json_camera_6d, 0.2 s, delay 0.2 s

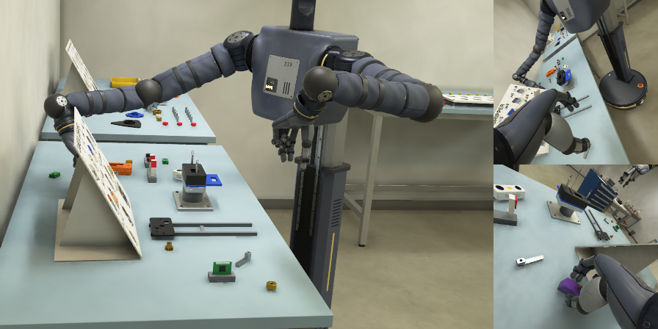R -463 39 1990, -7 96 27, 83 21 -51, 32, tips 15 23 124, 24 70 125, 6 70 125, -10 40 66, -21 39 59. L 110 -9 1581, -8 96 27, 40 27 -88, 63, tips 15 -8 125, 24 -86 125, 7 -86 126, -10 -40 66, -21 -39 59. Base. Camera 1490, 8 -96 -27
{"right": {"position": [-0.463, 0.039, 1.990], "rotation": [0.547, -0.188, 0.816, 0.834, 0.205, -0.512], "gripper": 0.032, "thumb": [0.015, 0.023, 0.124], "index": [0.024, 0.070, 0.125], "middle": [0.006, 0.070, 0.125], "ring": [-0.010, 0.040, 0.066], "little": [-0.021, 0.039, 0.059]}, "left": {"position": [0.110, -0.009, 1.581], "rotation": [0.915, -0.037, 0.401, 0.396, 0.274, -0.877], "gripper": 0.063, "thumb": [0.015, -0.008, 0.125], "index": [0.024, -0.086, 0.125], "middle": [0.007, -0.086, 0.126], "ring": [-0.010, -0.040, 0.066], "little": [-0.021, -0.039, 0.059]}, "base": [0.000, 0.000, 0.000]}

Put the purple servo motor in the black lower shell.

{"right": {"position": [-0.463, 0.038, 1.990], "rotation": [0.547, -0.188, 0.816, 0.834, 0.205, -0.512], "gripper": 0.018, "thumb": [0.015, 0.031, 0.124], "index": [0.024, 0.061, 0.126], "middle": [0.006, 0.062, 0.125], "ring": [-0.010, 0.041, 0.067], "little": [-0.021, 0.039, 0.059]}, "left": {"position": [0.110, -0.009, 1.581], "rotation": [0.915, -0.037, 0.401, 0.395, 0.274, -0.877], "gripper": 0.063, "thumb": [0.015, -0.008, 0.125], "index": [0.024, -0.086, 0.126], "middle": [0.007, -0.086, 0.126], "ring": [-0.010, -0.040, 0.066], "little": [-0.021, -0.039, 0.059]}, "base": [0.000, 0.000, 0.000]}
